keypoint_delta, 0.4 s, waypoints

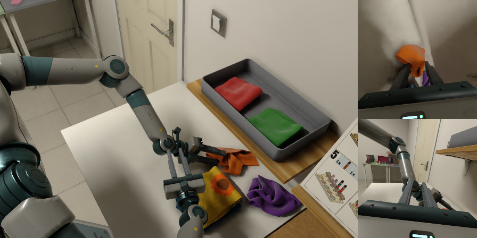R -12 891 676, -22 4 98, 98 1 22, 30. L 170 1067 786, 87 47 12, 47 -88 6, 52. Base. Camera 1115, 0 73 69, 100 0 0

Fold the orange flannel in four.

R500500500 L508503501 B500500500
